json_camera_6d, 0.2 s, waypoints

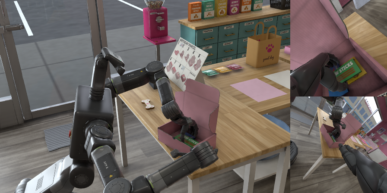R 219 285 1274, 9 80 59, 20 -60 78, 30, tips 55 104 74, 27 143 97, 5 153 102, -18 145 97, -40 123 85. L 219 206 1638, 5 89 45, -77 32 -55, 69, tips 15 -4 125, 21 -88 125, 4 -89 125, -12 -89 122, -27 -87 110. Base. Camera 1738, -5 -89 -45
{"right": {"position": [0.219, 0.285, 1.274], "rotation": [-0.976, -0.048, 0.213, 0.199, -0.599, 0.776], "gripper": 0.030, "thumb": [0.055, 0.104, 0.074], "index": [0.027, 0.143, 0.097], "middle": [0.005, 0.153, 0.102], "ring": [-0.018, 0.145, 0.097], "little": [-0.040, 0.123, 0.085]}, "left": {"position": [0.219, 0.206, 1.638], "rotation": [0.635, 0.315, -0.706, -0.771, 0.323, -0.549], "gripper": 0.069, "thumb": [0.015, -0.004, 0.125], "index": [0.021, -0.088, 0.125], "middle": [0.004, -0.089, 0.125], "ring": [-0.012, -0.089, 0.122], "little": [-0.027, -0.087, 0.110]}, "base": [0.000, 0.000, 0.000]}

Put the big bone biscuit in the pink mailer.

{"right": {"position": [0.218, 0.284, 1.273], "rotation": [-0.976, -0.047, 0.214, 0.199, -0.599, 0.776], "gripper": 0.030, "thumb": [0.055, 0.104, 0.074], "index": [0.027, 0.143, 0.097], "middle": [0.005, 0.154, 0.101], "ring": [-0.018, 0.145, 0.097], "little": [-0.040, 0.123, 0.085]}, "left": {"position": [0.217, 0.166, 1.620], "rotation": [0.635, 0.317, -0.705, -0.771, 0.323, -0.549], "gripper": 0.069, "thumb": [0.015, -0.004, 0.125], "index": [0.021, -0.089, 0.125], "middle": [0.004, -0.089, 0.125], "ring": [-0.012, -0.089, 0.122], "little": [-0.028, -0.091, 0.108]}, "base": [0.000, 0.000, 0.000]}
